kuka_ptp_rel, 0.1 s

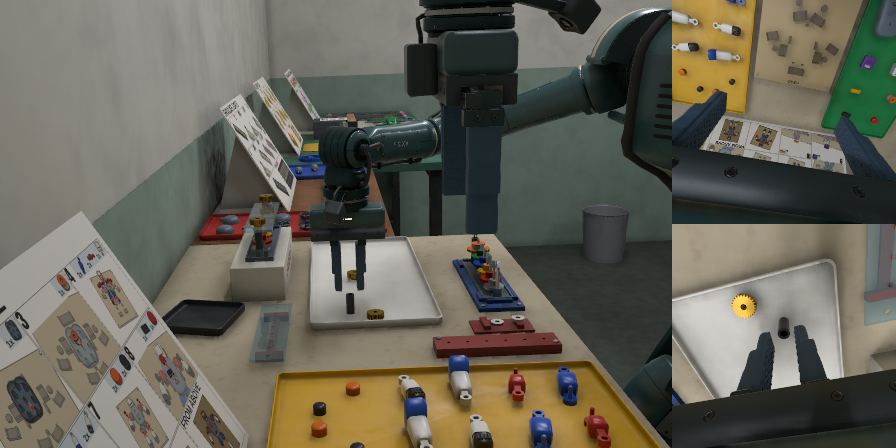R joints 67 28 -71 82 -111 94 -42, 519 -140 56, 0 0 -100, 100 3 0, 22. L joints -25 124 31 97 121 -88 23, 426 375 305, 0 0 -100, 0 100 0, 110. Torso joints 381. Base. Camera 514 904 429, 2 -97 -26, -100 -1 -4

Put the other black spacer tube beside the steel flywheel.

R: PTP_REL {A1 -0.31, A2 -0.07, A3 -0.20, A4 -0.28, A5 -0.23, A6 -0.47, A7 -0.13}
